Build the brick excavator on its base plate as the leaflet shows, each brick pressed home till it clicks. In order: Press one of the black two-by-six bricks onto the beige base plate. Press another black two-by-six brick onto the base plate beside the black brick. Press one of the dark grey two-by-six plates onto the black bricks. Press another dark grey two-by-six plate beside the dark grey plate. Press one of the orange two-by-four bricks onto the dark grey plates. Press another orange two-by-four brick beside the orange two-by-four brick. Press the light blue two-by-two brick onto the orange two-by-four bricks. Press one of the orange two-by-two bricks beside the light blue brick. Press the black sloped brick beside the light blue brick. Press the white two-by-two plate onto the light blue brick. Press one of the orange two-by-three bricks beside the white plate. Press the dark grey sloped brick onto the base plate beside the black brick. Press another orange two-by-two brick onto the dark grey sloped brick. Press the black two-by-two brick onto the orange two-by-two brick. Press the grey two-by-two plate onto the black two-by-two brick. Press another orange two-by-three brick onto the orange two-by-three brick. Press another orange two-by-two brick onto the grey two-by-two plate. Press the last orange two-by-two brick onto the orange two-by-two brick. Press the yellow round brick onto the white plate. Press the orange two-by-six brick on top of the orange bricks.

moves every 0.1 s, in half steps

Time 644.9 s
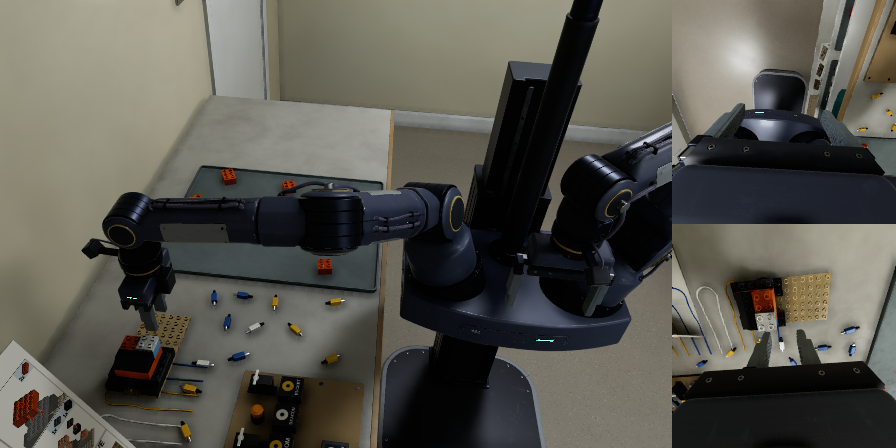C540 R429698417500600501512499599035e506629408 L593662398500600500401500513110e662586430

R549504598
R549508600500498500500e514468511
R549508600500496500503
R550510603500494500500
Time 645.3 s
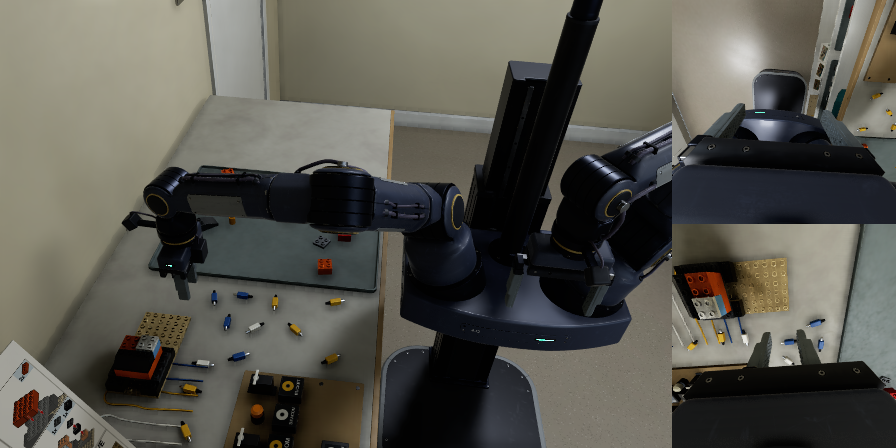C540 R440700440500600500510500600035e510622410 L593662398500600500401500513110e662586430

R550510603500494500507e498474524
R548510602501494498500
R548510596503492500504
R547510594502492501500e490478534
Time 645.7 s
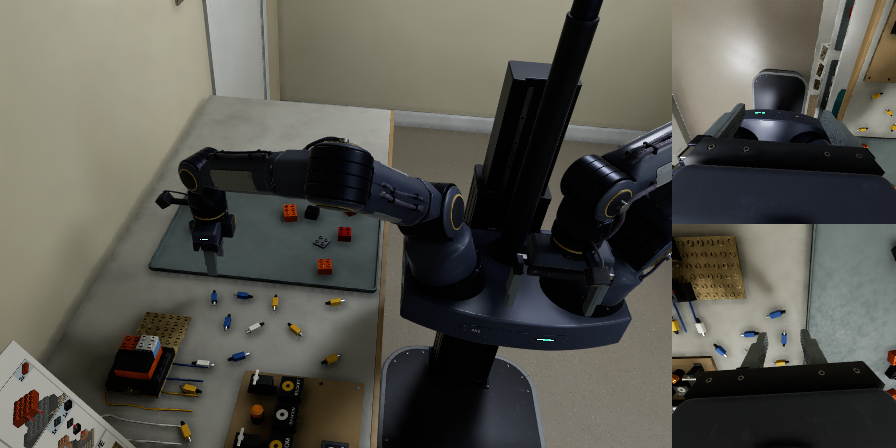C540 R450703461500600500504500600046e509616417 L593662398500600500401500513110e662586430

R549508598500492500504
R549508598500492500500
R548510599501492498504e479486547
R548510596501492498500
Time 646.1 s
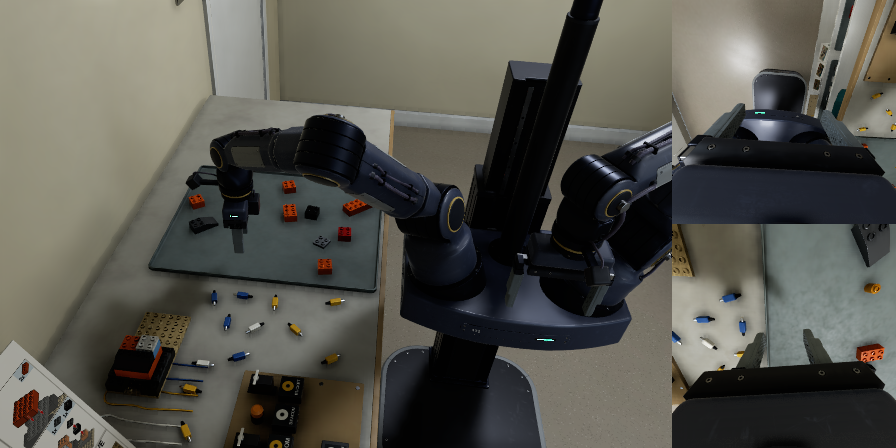C540 R459705479500600500499500600054e505611427 L593662398500600500401500513110e662586430

R551510599500492500504e477490553
R552508597500492500500
R549508598500492500500
R548508596500492500500e472502562
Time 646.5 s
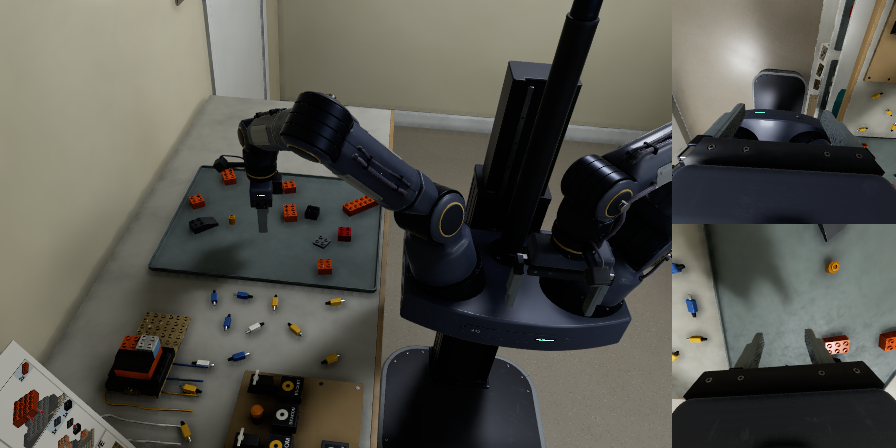C540 R470707502500600500492501600058e500609440 L593662398500600500401500513110e662586430

R547512594502492501500
R547518591503492500500
R543522583500492500504e463522560
R536520569500494500500
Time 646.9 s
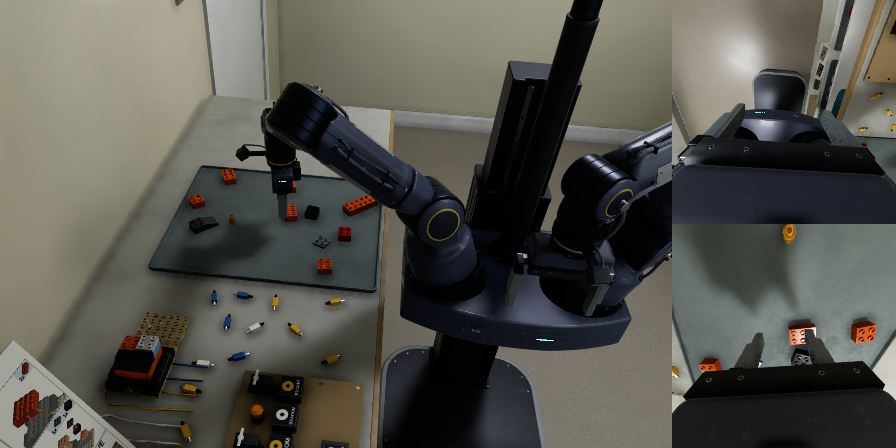C540 R479712520500600500486500599058e494612453 L593662398500600500401500513110e662586430

R528516554500496500500
R517510532
R512506520502500501504
R508502509502500501497
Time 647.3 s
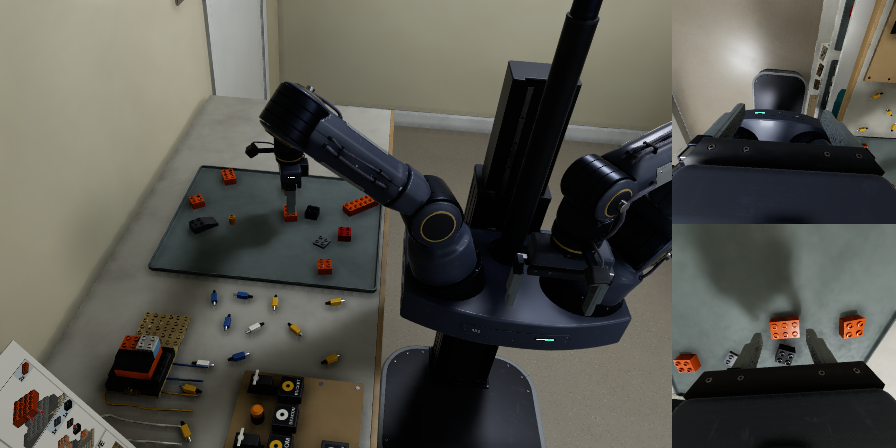C540 R482714527500600500485500599062e490615460 L593662398500600500401500513110e662586430

hold
R500498500
R500498500
hold
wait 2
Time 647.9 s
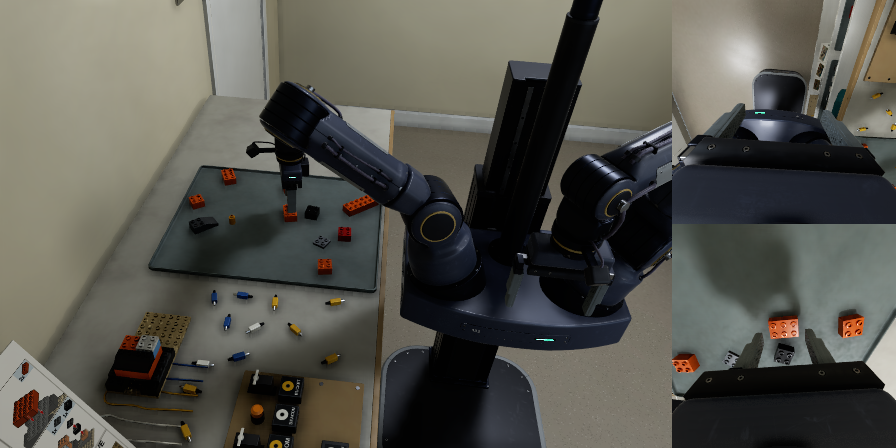C540 R482714527500600500485500599059e490615460 L593662398500600500401500513110e662586430

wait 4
R500500500
R500504500
R500510500500498500500
R502516501
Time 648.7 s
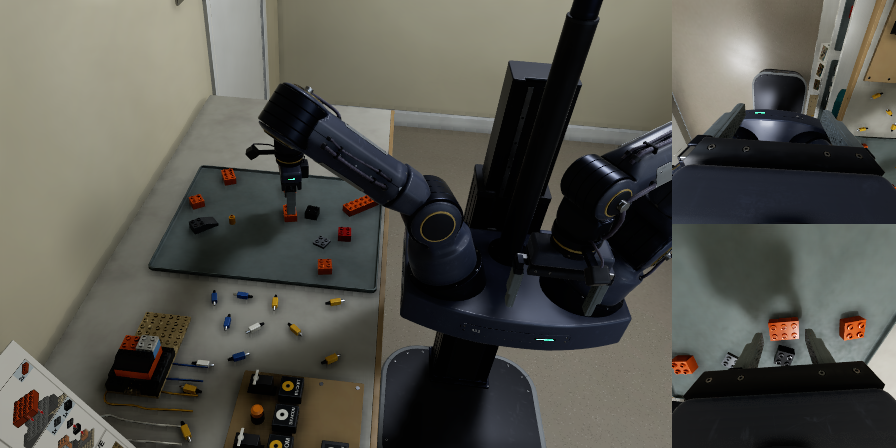C540 R482715527500600500484500599059e489616460 L593662398500600500401500513110e662586430

R502522501
R502524501
R502522501
R503518500
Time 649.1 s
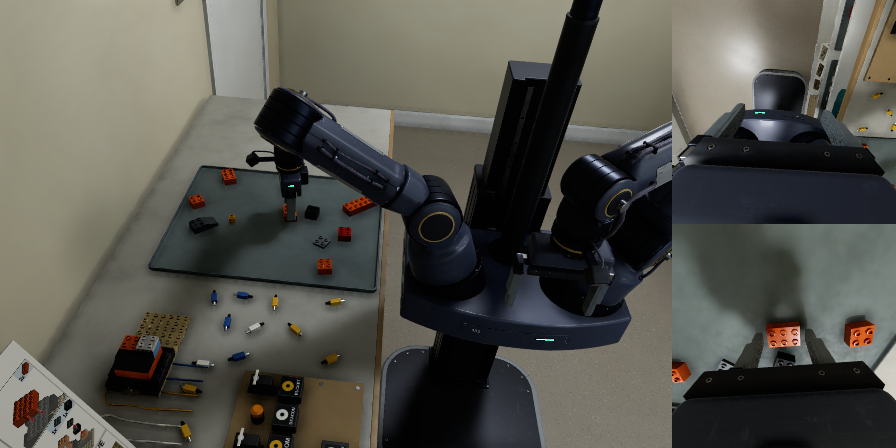C540 R482721527500600500484500599059e487618462 L593662398500600500401500513110e662586430

R503512500
R502508501
hold
hold
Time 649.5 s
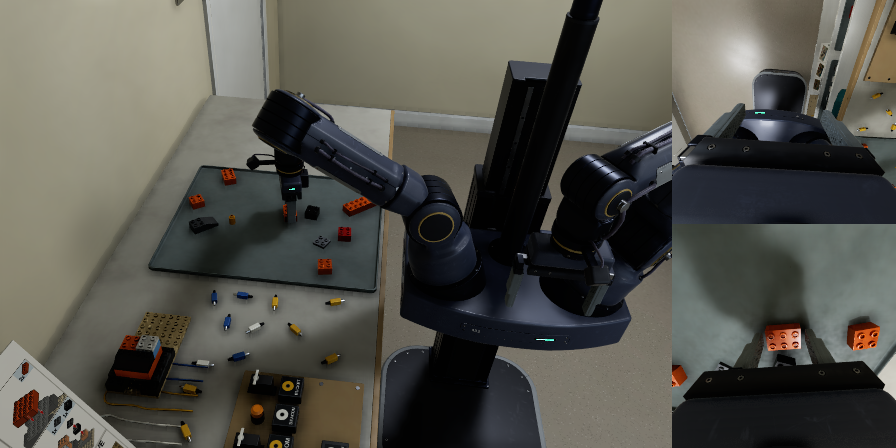C540 R482722527500600500484500599059e486620462 L593662398500600500401500513110e662586430

hold
R502498501500500500460
R502498501500500500460
R502498501500500500460
hold
R501498498500500500460
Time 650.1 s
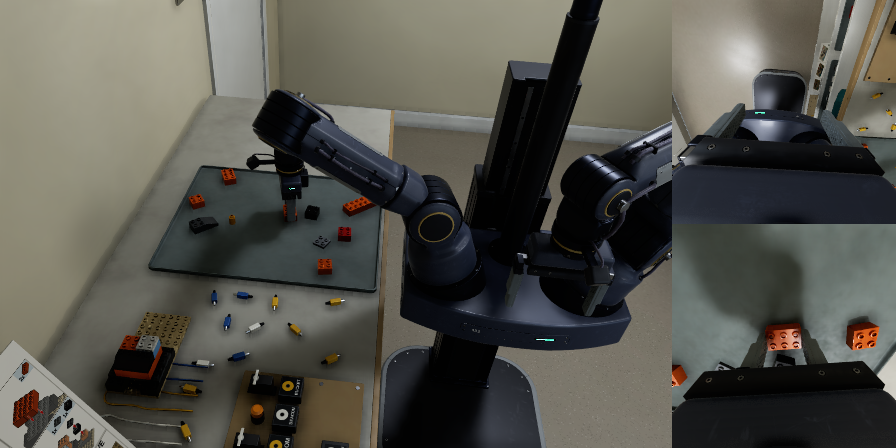C540 R482722527500600500484500599046e486620462 L593662398500600500401500513110e662586430

R501500498500500500490
R502500501500500500490
R502498501500500500490
hold
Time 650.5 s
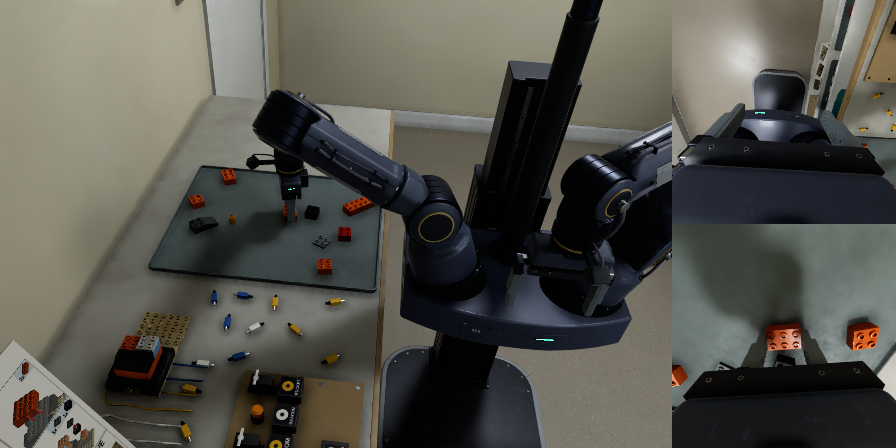C540 R482722527500600500484500599046e486620462 L593662398500600500401500513110e662586430

hold
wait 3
R503492500e499504494
R503484500
R501468498
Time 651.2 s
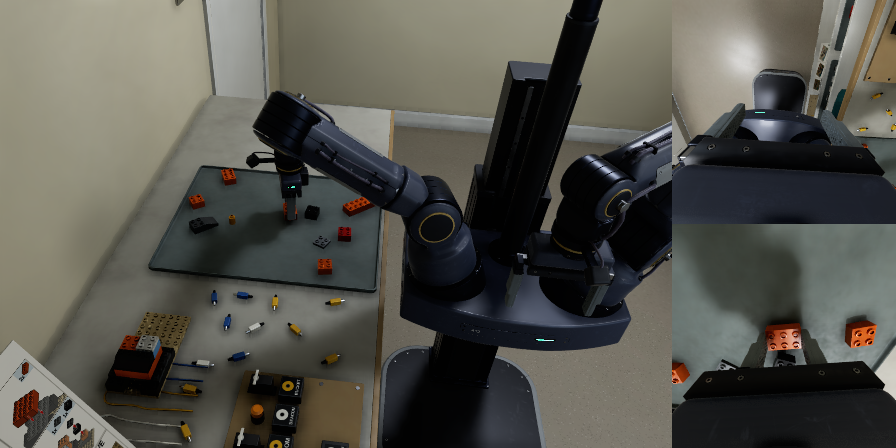C540 R482720527500600501484500599046e487620461 L593662398500600500401500513110e662586430

R497454495
R486452476
R473458451
R461470428498502499500e529476443
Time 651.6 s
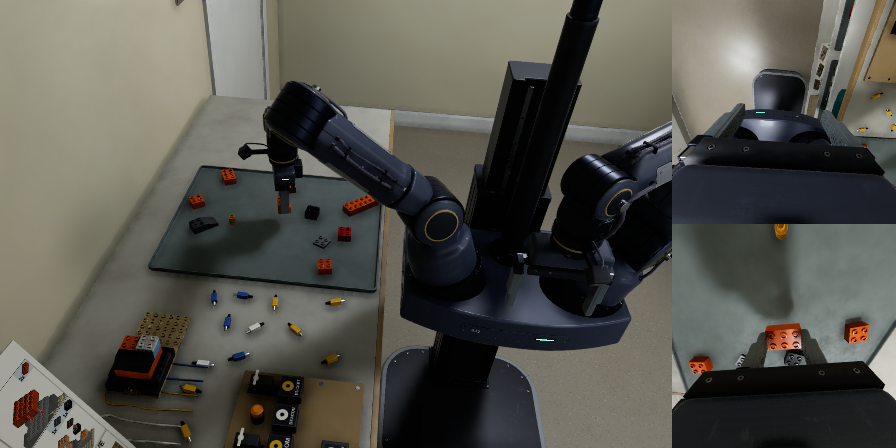C540 R478711519500600501484499599046e493613456 L593662398500600500401500513110e662586430

R454480418498506499500
R452486411500508500500
R452484411500508500500e527492439
R453482409500508500500
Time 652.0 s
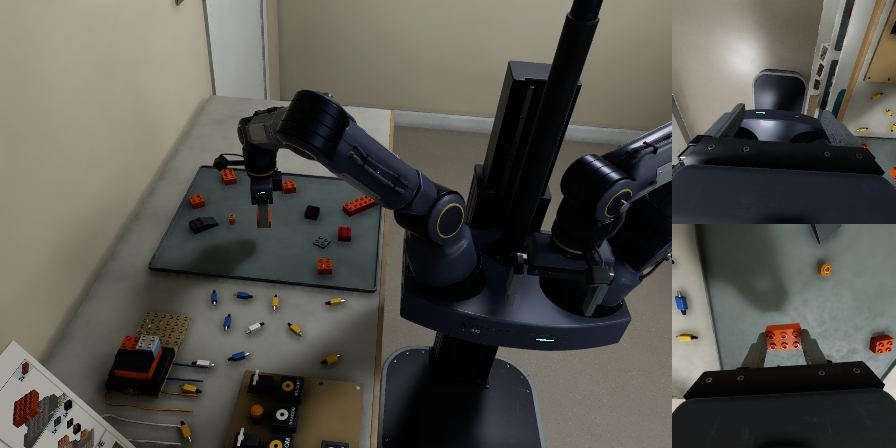C540 R467707500501600501490499599046e499610442 L593662398500600500401500513110e662586430

R452482411499508502500e523504441
R452482414499508502500
R450480412498508499500
R450480412498508499500
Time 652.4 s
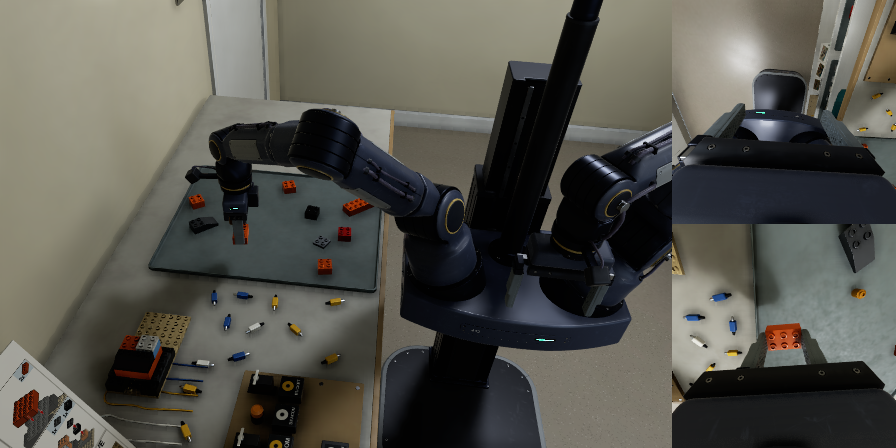C540 R458704484501600501495499600046e503611431 L593662398500600500401500513110e662586430

R449484414499508502500e511518455
R449486414499508502500
R450486412499508502500
R450484412499508502500e505524465
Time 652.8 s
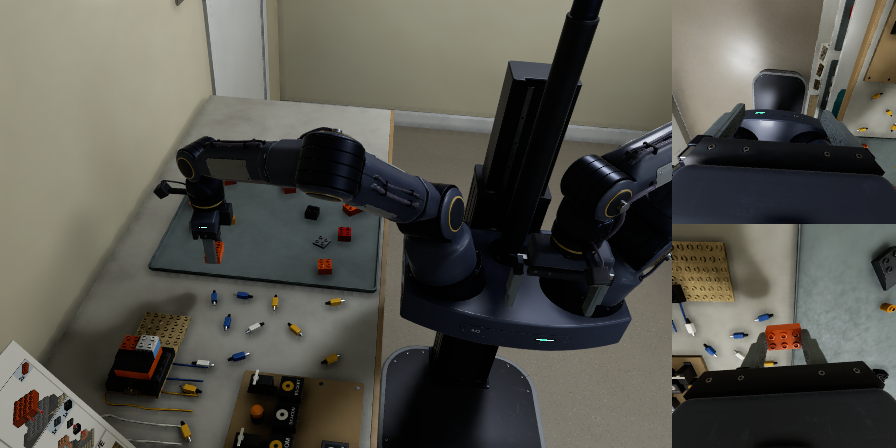C540 R445700463501600500502500600046e506615422 L593662398500600500401500513110e662586430

R450484412500508500500
R450484412500508500500
R452484411499508502500
R453486412499508502500e491532480
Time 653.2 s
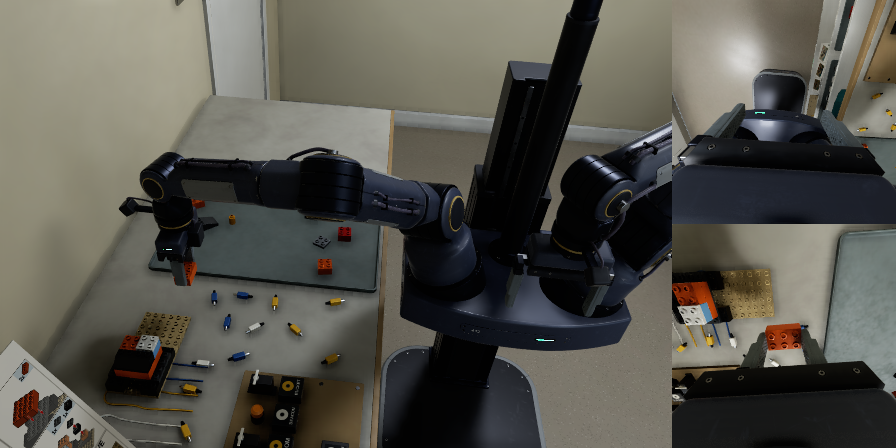C540 R435697444501600501508499600046e506620416 L593662398500600500401500513110e662586430

R452492411497506500500
R450500410499504502500
R449502414499502502500
R453502419e470548496
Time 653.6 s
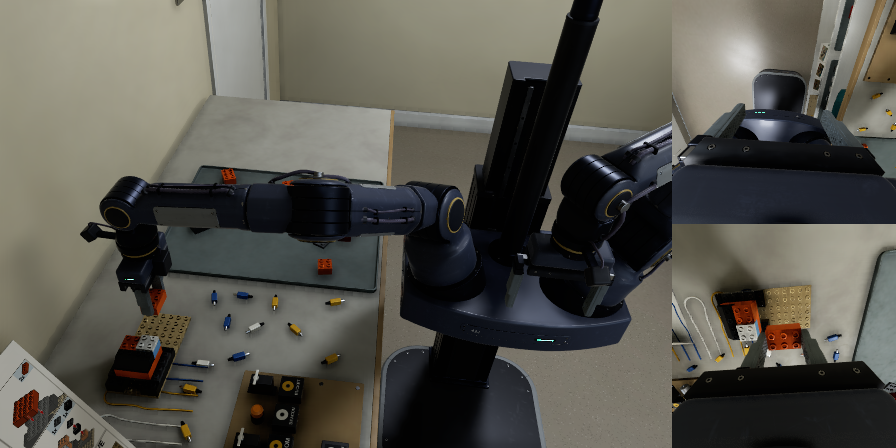C540 R424697424501600501511499599046e502628413 L593662398500600500401500513110e662586430

R458502429
R469504443
R478508458
R487510479
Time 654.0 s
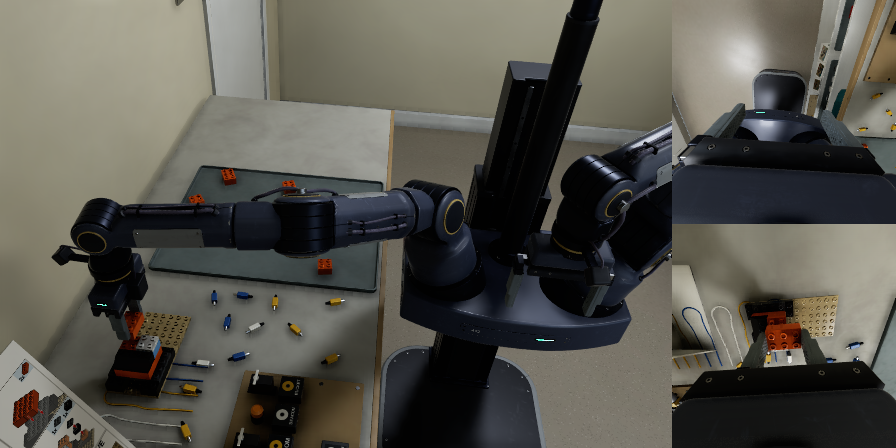C540 R418699413501600500511499599046e496637414 L593662398500600500401500513110e662586430

R497510495
R502506501
R502504501
hold
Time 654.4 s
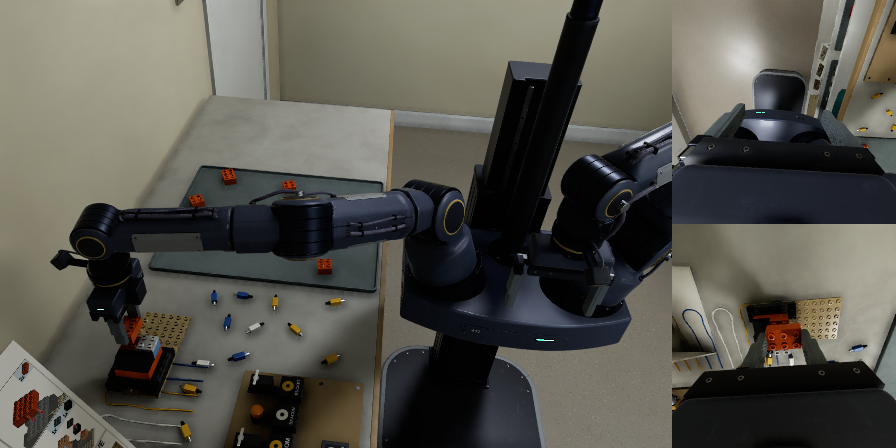C540 R417701412501600500511500599046e495638414 L593662398500600500401500513110e662586430

hold
hold
hold
hold
R503496503
hold
hold
R503498503
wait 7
R502498501500502500500
R502500501
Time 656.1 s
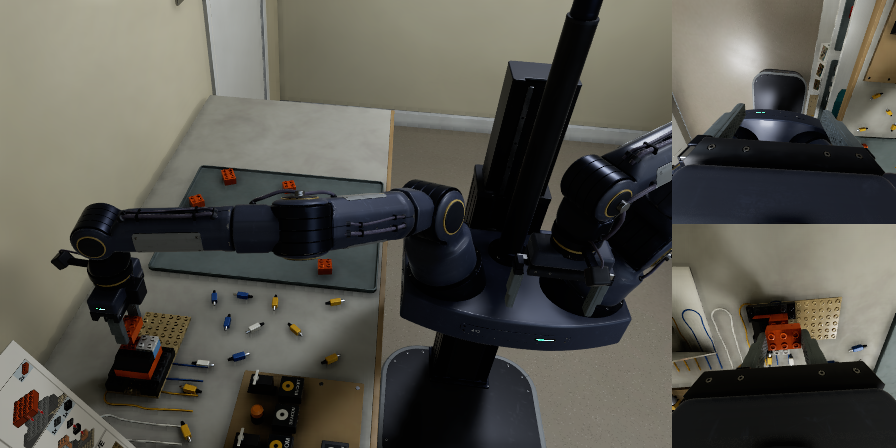C540 R417701413501600500511500599046e495638414 L593662398500600500401500513110e662586430

R502504501
R500504503
R500502503
hold
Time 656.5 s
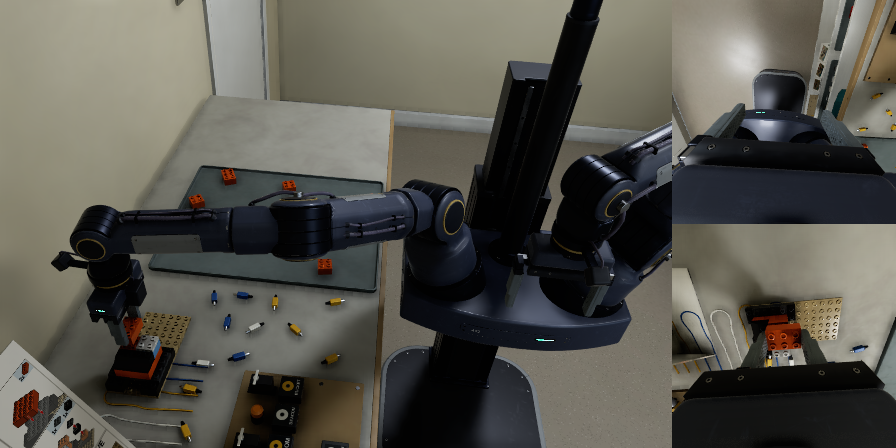C540 R416702413501600500512500599046e495638414 L593662398500600500401500513110e662586430

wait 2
R504500501
R504504501
R504508501
R503508503
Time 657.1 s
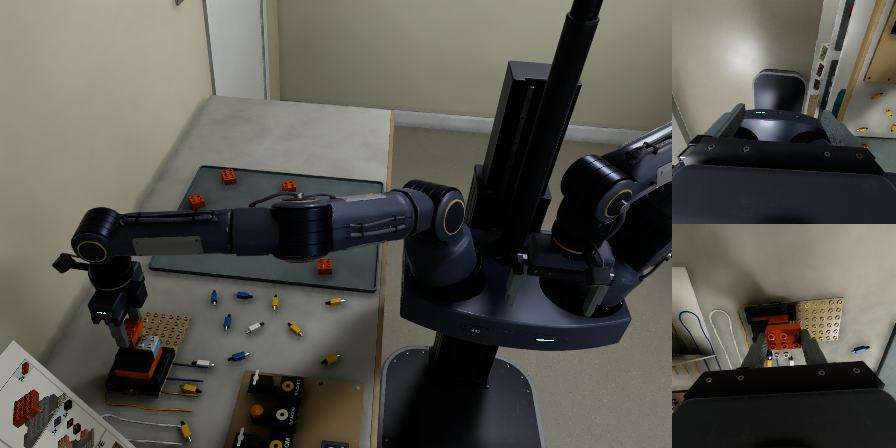C540 R417703413501600500512500599046e495639414 L593662398500600500401500513110e662586430

R503504503
hold
hold
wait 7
R502500501
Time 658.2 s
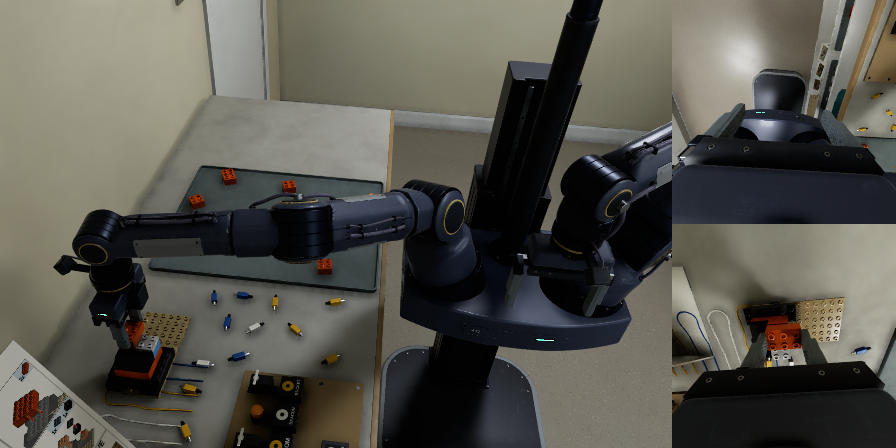C540 R417704413501600500512500599046e495639413 L593662398500600500401500513110e662586430

hold
R504500501
R504500501
hold
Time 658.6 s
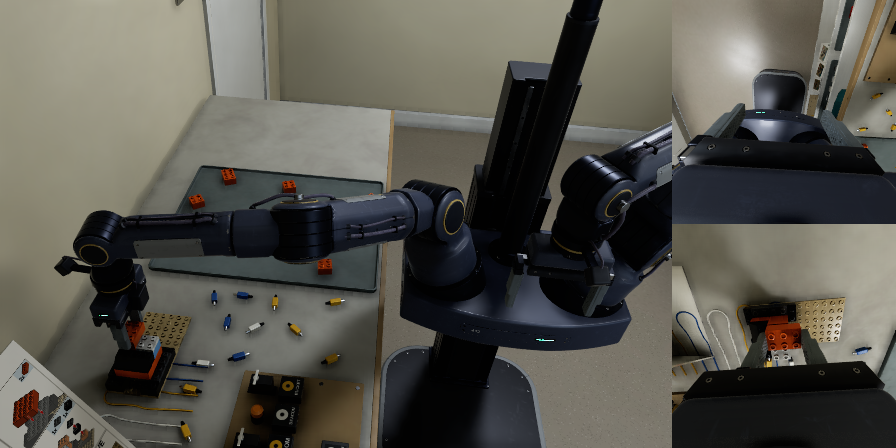C540 R417705413501600500512500599046e495639413 L593662398500600500401500513110e662586430

R502502501
hold
R502500501
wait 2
R502502501
R502508501
R502512501
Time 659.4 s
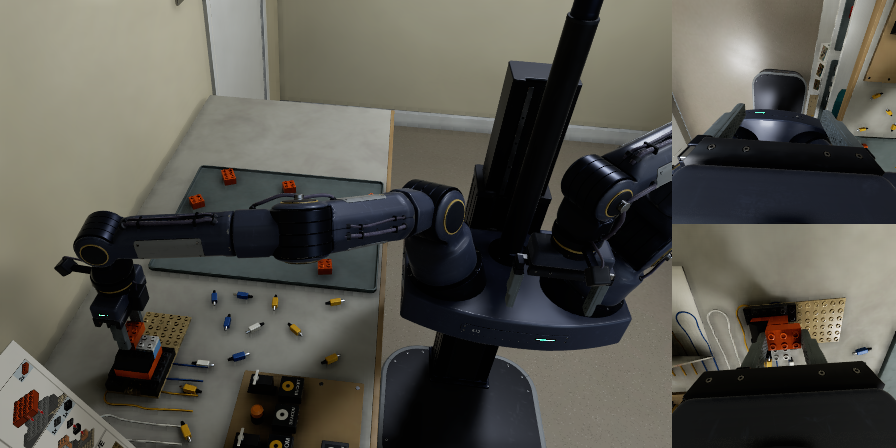C540 R417705413501600500512500599046e495639413 L593662398500600500401500513110e662586430

R502514501
R502514501
R502512501
R502514501
R502516501
hold
hold
R502518501
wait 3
R502514501
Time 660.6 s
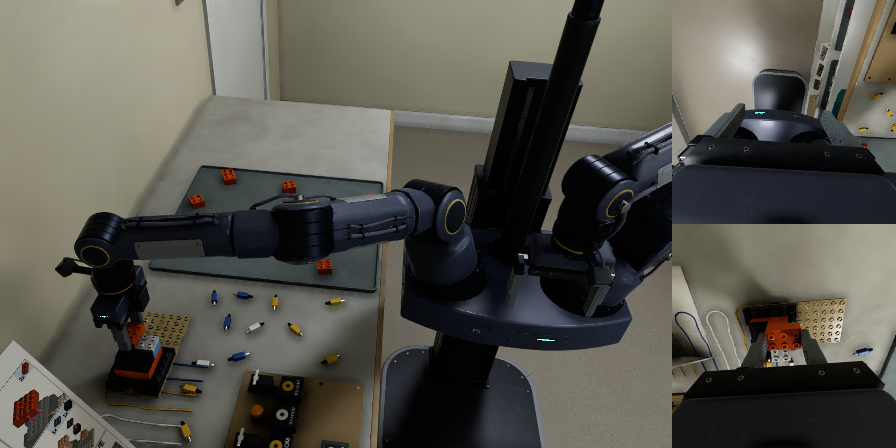C540 R417705413500600500512500599046e495640413 L593662398500600500401500513110e662586430

R502508501
R502504501
R502502501
R502500501
R502498501
hold
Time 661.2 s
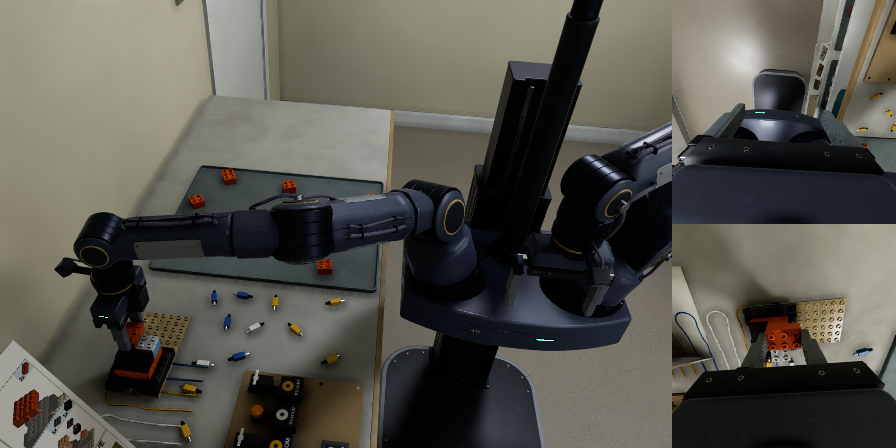C540 R417705413501600500512500599046e495639413 L593662398500600500401500513110e662586430

hold
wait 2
R503498503500500500515
R503498503500500500511
hold
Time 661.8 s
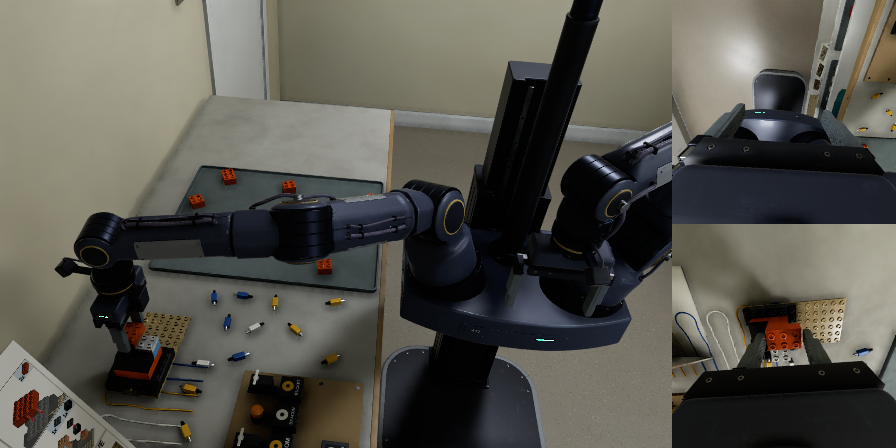C540 R417705413501600500512500599060e495639413 L593662398500600500401500513110e662586430

hold
hold
hold
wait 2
R503490500
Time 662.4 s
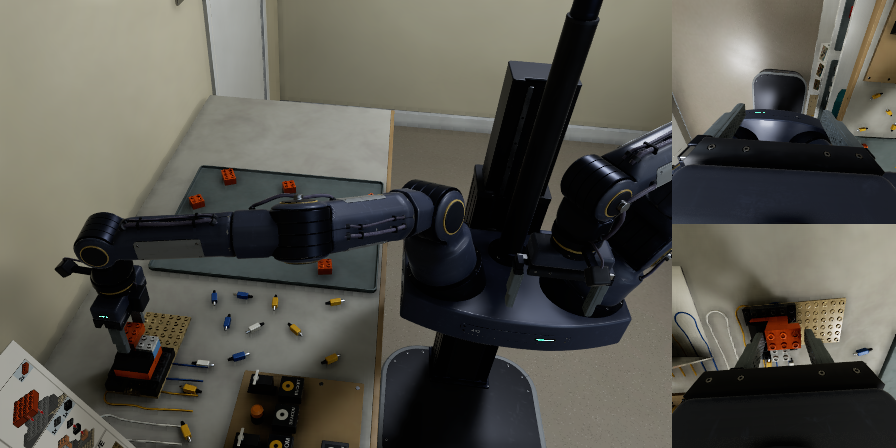C540 R417706413501600500512500599057e495639413 L593662398500600500401500513110e662586430

R503482500
R502466501
R501456508
R506462536
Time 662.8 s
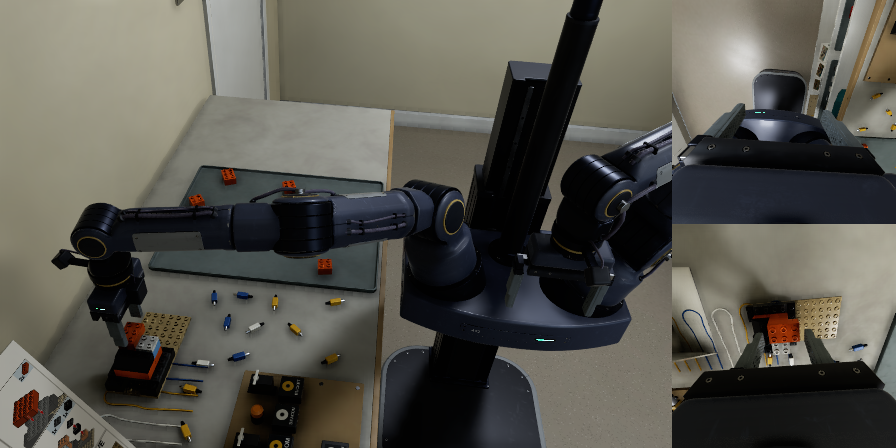C540 R417701413501600500512500599057e495636414 L593662398500600500401500513110e662586430

R511478566
R514496587500498500500e504480511
R515506601500494500500
R517512605500488500500
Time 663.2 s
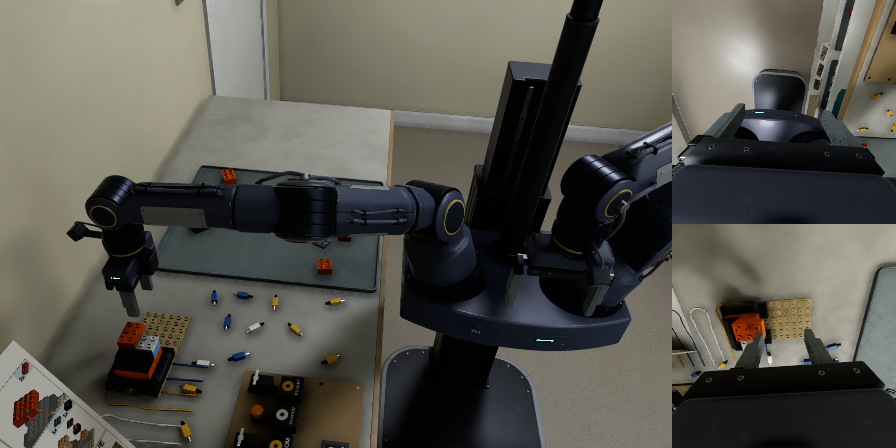C540 R419698427501600500511500599057e496631417 L593662398500600500401500513110e662586430

R517512608500482500496e491484524
R516514606502478501500
R513514607503476500494
R513512604501474498504
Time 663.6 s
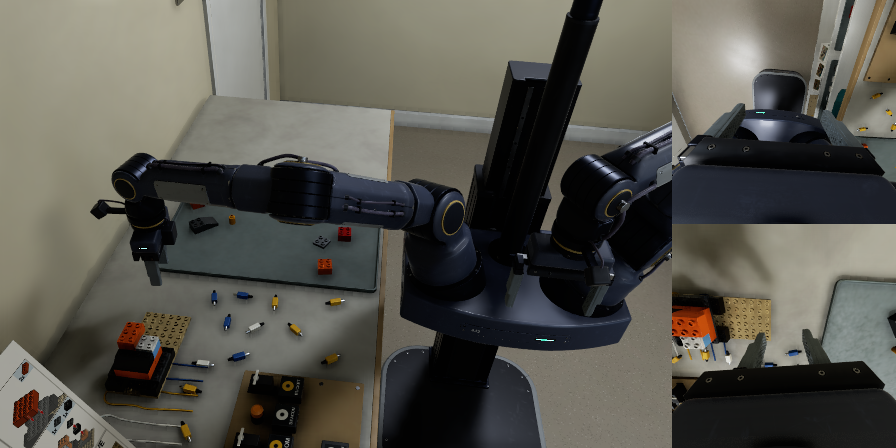C540 R422701452500600501494499600051e494628424 L593662398500600500401500513110e662586430

R514510605500474500497e477498541
R516512604500474500500
R517514605502474501495
R517516608500474500505
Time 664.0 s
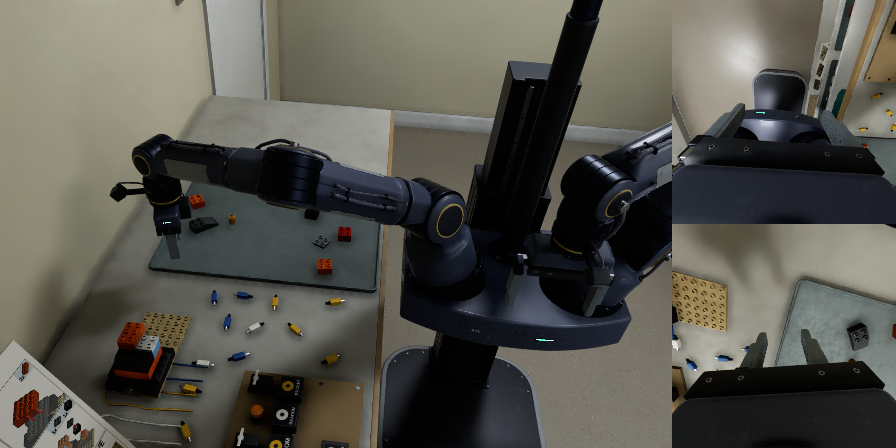C540 R425705474501600501475499597046e489627433 L593662398500600500401500513110e662586430

R519514606500476500500e475508552
R519516606500476500500
R518518601500474500500
R515520595502474501500e477518553
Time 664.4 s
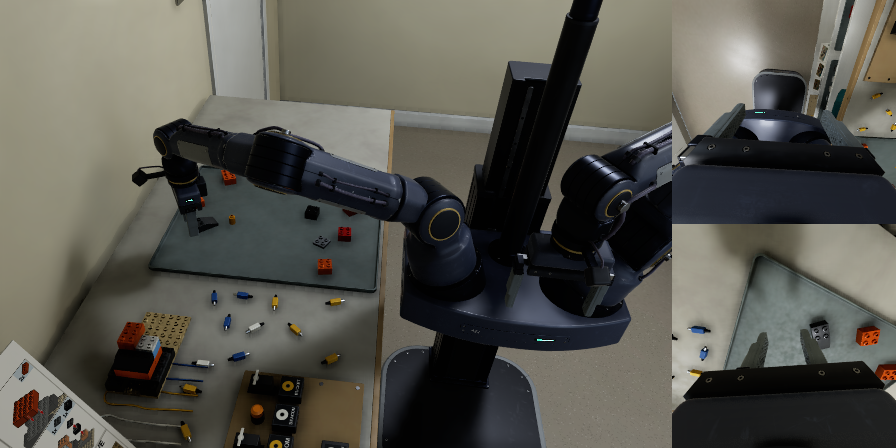C540 R428708494501600500460500592046e484629445 L593662398500600500401500513110e662586430

R512520585502476501503
R509518570500478500500
R507512555500482500494
R505508535
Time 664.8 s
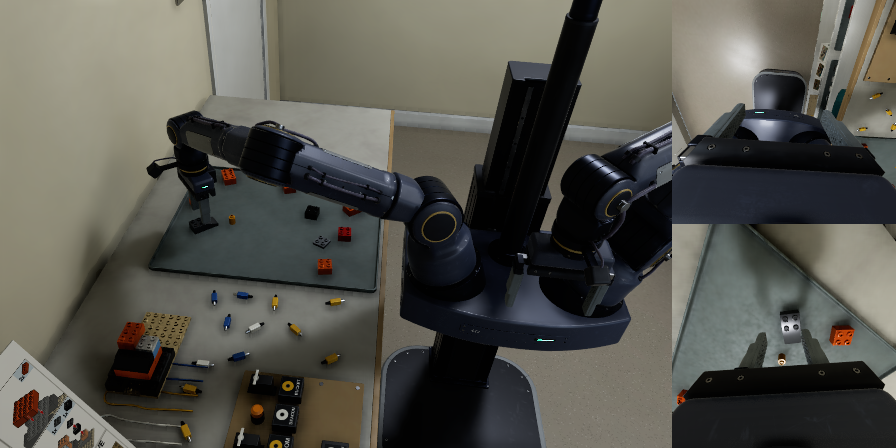C540 R430712511501600501444500583049e480632455 L593662398500600500401500513110e663587430

R503504521
R502500510
hold
R502498501
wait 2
